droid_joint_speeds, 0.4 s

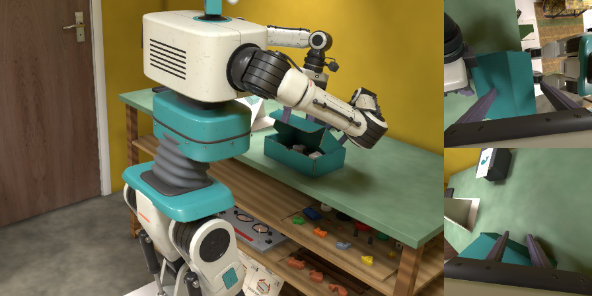R joints 58 23 -67 71 83 -59 29, 577 -12 49, 15 58 -80, 15 -81 -56, 50. L joints 85 9 -85 76 99 -98 -19, 427 -2 159, -26 -1 -96, -96 -4 26, 120. Torso joints 375. Base. Camera -722 -1060 722, 57 72 -40, 79 -61 4

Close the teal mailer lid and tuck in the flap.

[0.00, 0.00, 0.00, 0.00, 0.00, 0.00, 0.00, 0.61, 0.00, 0.01, -0.03, 0.03, -0.10, 0.06, 0.00, 0.43, 0.000, 0.000, 0.000, 0.000]
